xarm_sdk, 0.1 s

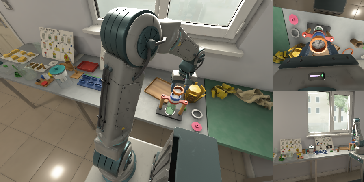R -137 -411 247, 0 -1 -100, 98 21 0, 59. Base. Head -72 49. Camera -52 76 734, 21 -63 -75, -95 -32 0
arm.set_servo_cartesian([-136.6, -410.8, 247.4, -180.0, 0.3, 102.2])
arm.set_gripper_position(453)
base.move(0.0, 0.0, 0.0)
head.move(-71.5, 48.7)

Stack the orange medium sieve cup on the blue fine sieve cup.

arm.set_servo_cartesian([-136.7, -411.8, 221.3, -180.0, 0.3, 102.2])
arm.set_gripper_position(376)
base.move(-0.1, 0.0, 0.0)
